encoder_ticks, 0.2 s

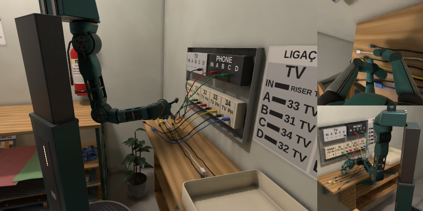R joints 56 1 101 85 -72 94, 466 -204 85, 75 11 -65, -60 -29 -74, 27, tips 0 30 107, 16 9 153, -15 9 152. Torso joints 722. Base. Camera -421 -826 493, 75 60 -30, 63 -78 1
2683,2058,3192,3014,1224,3114,27,0,30,107,16,9,153,-15,9,152,722,0,0,2048

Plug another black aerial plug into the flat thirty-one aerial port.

2641,2122,3070,2983,1242,3146,27,0,30,107,16,9,153,-15,9,152,722,0,0,2048
